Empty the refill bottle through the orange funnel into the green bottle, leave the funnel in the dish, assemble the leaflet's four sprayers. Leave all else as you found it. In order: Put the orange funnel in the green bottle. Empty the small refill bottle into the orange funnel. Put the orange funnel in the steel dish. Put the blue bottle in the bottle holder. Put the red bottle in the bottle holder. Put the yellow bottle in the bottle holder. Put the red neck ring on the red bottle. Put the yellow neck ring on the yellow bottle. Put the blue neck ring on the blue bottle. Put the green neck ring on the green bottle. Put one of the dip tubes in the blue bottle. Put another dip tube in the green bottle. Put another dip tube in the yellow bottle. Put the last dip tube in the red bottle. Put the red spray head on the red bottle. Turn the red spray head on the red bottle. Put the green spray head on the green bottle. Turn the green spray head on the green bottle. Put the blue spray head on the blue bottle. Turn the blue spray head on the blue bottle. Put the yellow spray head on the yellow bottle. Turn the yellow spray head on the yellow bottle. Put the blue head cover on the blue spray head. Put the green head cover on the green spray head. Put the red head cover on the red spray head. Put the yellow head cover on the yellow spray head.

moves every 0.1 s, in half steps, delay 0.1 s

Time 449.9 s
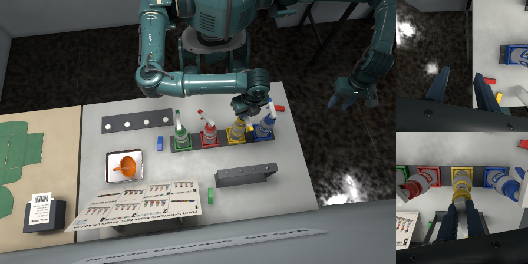C570 R532694341500600500593500536015e458647349 L617695350498599486401500513040e645642428

hold
hold
hold
hold
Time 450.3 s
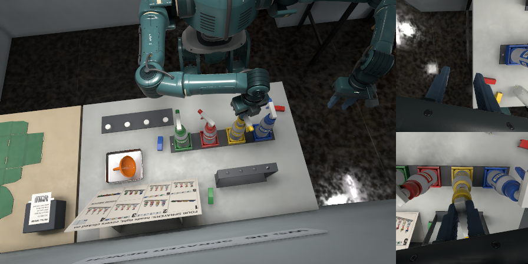C570 R532694341500600500593500536015e458647349 L617695350498599486401500513040e645642428

hold
hold
hold
hold
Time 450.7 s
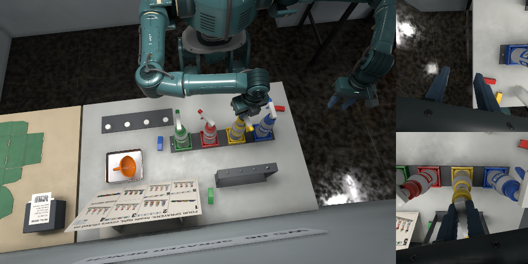C570 R532694341500600500593500536015e458647349 L617695350498599486401500513040e645642428

hold
hold
hold
hold
